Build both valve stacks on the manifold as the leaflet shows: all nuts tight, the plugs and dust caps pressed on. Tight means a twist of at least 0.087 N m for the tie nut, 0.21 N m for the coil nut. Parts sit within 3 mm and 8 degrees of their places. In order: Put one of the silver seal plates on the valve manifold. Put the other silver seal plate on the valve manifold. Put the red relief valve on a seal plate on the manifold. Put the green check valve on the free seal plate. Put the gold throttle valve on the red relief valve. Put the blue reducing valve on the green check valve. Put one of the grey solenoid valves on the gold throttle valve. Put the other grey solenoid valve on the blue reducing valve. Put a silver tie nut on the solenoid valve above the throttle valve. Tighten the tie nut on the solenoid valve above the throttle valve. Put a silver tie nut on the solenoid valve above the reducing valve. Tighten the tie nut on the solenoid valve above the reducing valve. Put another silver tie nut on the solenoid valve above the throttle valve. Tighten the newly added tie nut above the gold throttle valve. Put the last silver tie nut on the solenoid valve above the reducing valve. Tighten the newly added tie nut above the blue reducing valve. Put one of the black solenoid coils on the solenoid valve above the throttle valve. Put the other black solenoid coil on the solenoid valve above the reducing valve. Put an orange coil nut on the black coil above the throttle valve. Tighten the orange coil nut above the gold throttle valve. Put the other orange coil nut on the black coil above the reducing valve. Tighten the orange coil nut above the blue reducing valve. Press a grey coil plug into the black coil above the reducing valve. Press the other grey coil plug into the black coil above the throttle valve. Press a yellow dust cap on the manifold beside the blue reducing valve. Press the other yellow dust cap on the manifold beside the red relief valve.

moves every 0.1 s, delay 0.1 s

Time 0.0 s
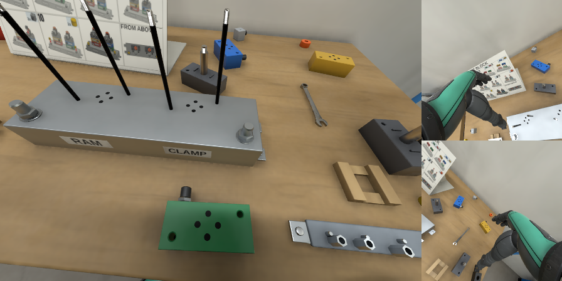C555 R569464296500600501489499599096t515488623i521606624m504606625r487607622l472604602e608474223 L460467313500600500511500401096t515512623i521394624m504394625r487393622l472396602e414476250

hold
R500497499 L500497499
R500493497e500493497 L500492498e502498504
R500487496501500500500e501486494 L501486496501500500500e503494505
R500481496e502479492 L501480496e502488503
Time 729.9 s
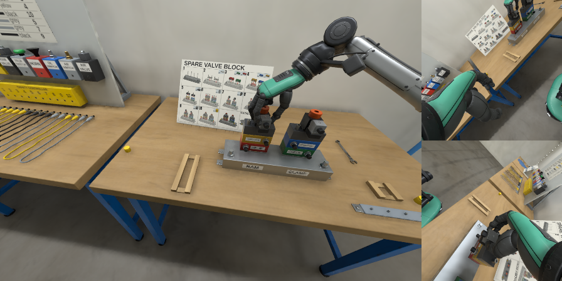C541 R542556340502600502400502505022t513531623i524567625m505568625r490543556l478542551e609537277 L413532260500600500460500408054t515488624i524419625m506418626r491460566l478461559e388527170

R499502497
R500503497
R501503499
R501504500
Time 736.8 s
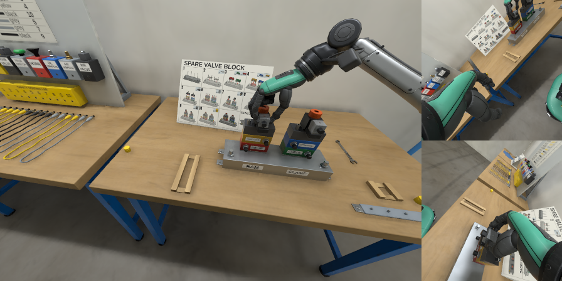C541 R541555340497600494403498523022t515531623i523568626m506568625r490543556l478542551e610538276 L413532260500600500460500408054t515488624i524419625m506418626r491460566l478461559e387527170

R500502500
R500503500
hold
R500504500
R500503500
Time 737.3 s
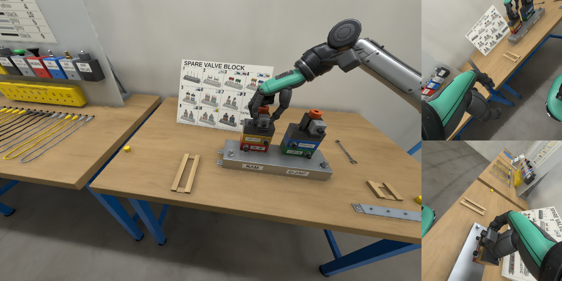C541 R541555340497600494403498523022t515531623i523568626m506568625r490543556l478542551e610538276 L413532260500600500460500408054t515488624i524419625m506418626r491460566l478461559e387527170

R501502500
hold
R500502500
R499500500
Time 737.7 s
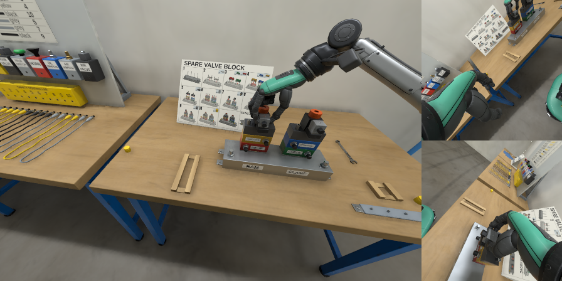C541 R541555340497600494403498523022t515531623i523568626m506568625r490543556l478542551e610538276 L413532260500600500460500408054t515488624i524419625m506418626r491460566l478461559e388527170

R499501501
hold
R500500501
R501501501
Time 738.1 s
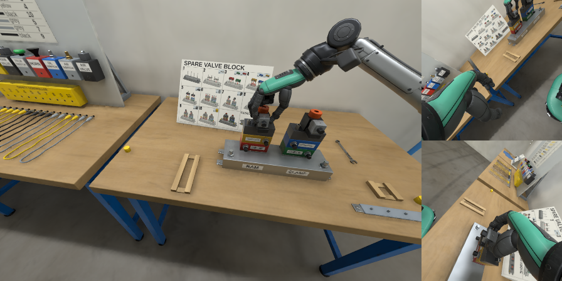C541 R541555340497600494403498523022t515531623i523568626m506568625r490543556l478542551e609538276 L413532260500600500460500408054t515488624i524419625m506418626r491460566l478461559e387527170

R500502501
R500503500t503533485
R500503500
R501503500
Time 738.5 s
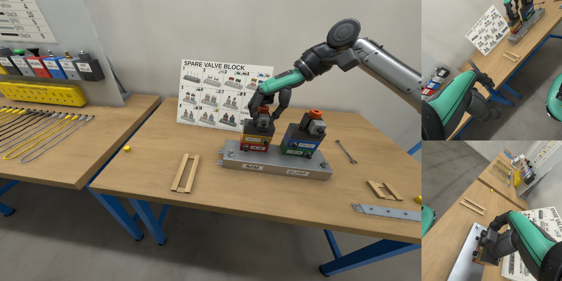C541 R541555340497600494403498523022t514531623i523568626m506568625r490543556l478542551e609539276 L413532260500600500460500408054t515488624i524419625m506418626r491460566l478461559e387527170

hold
R501502501
R502502501
R503502500
R503501499
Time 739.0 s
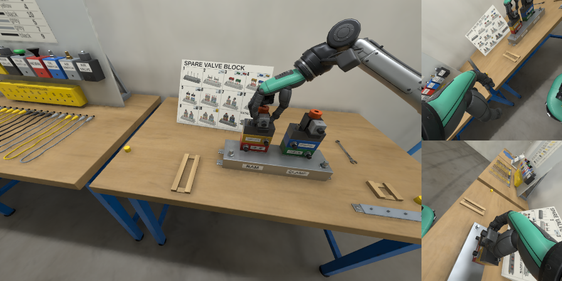C541 R541555340497600494403498523022t514531623i523568626m506568625r490543556l478542551e610539276 L413532260500600500460500408054t515488624i524419625m506418626r491460566l478461559e388527170

hold
R500500499
R499499498
R499500497
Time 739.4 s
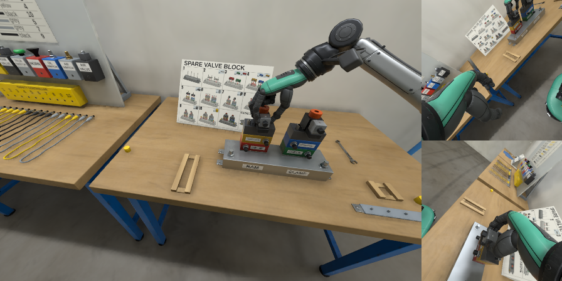C541 R541555340497600494403498523022t513531623i523567626m506568625r490543556l478542551e610539276 L413532260500600500460500408054t515488624i524419625m506418626r491460566l478461559e387527170

R499501498
R500503499t505532485i498483494m500482493
hold
R499503501
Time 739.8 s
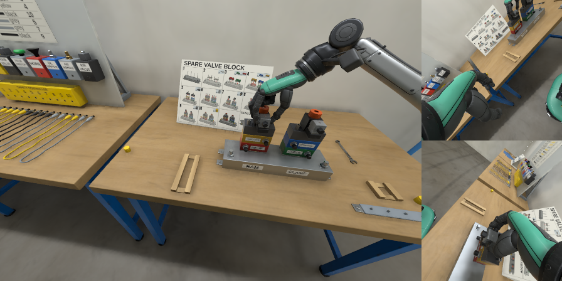C541 R541555339497600494403498523022t513531623i523567625m507568625r490543556l478542551e610539275 L413532260500600500460500408054t515488624i524419625m506418626r491460566l478461559e387527170

hold
R499502501t506534484
R499502501
R498502501
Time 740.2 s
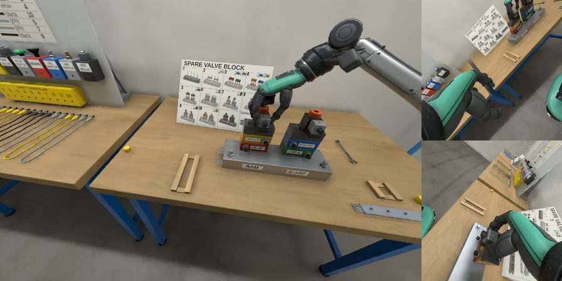C541 R541555340497600494403498523022t513531623i523567625m507568625r490543556l478542551e610539276 L413532260500600500460500408054t515488624i524419625m506418626r491460566l478461559e387527170

R497500501
R498501501
R500501502
R501500502
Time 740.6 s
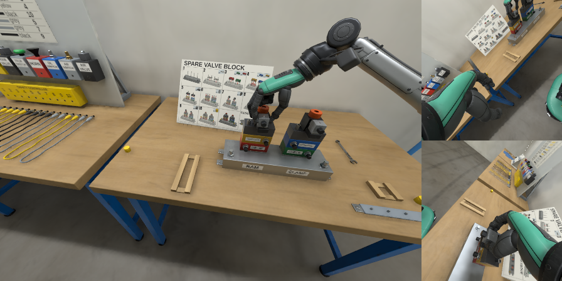C541 R540555340497600494403498523022t514531623i523567625m507568625r490543556l478542551e609539276 L413532260500600500460500408054t515488624i524419625m506418626r491460566l478461559e387527170

hold
R500502500
hold
R501503499
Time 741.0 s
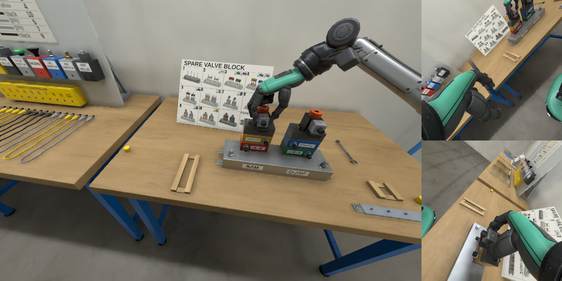C541 R540555340497600494403498523022t514531623i523567625m507568625r490543556l478542551e609539276 L413532260500600500460500408054t515488624i524419625m506418626r491460566l478461559e387527170

R500504500
hold
R500504501
hold
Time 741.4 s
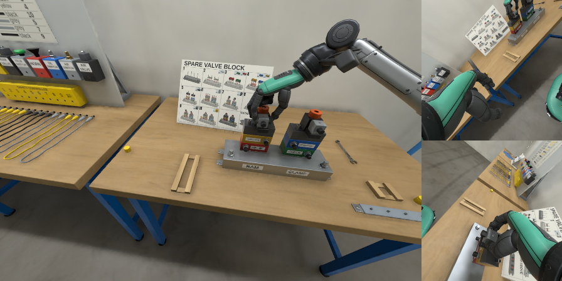C541 R540555340497600494403498523022t514531623i523567625m507568625r490543556l478542551e609539276 L413532260500600500460500408054t515488624i524419625m506418626r491460566l478461559e387527170

R500505500
hold
hold
R500506501499500499500
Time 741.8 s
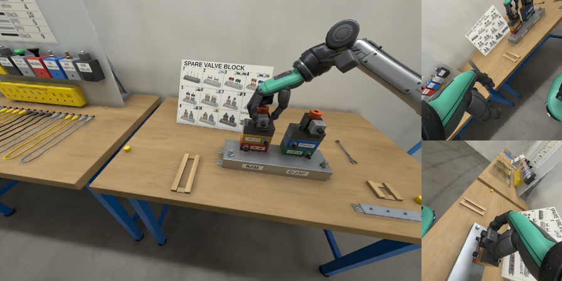C541 R540555340497600495403498523022t514531623i523567625m507568625r490543556l478542551e609539276 L413532260500600500460500408054t515488624i524419625m506418626r491460566l478461559e387527170

R500506500499500498500
R500507500
R500508500
R500509500499500499500
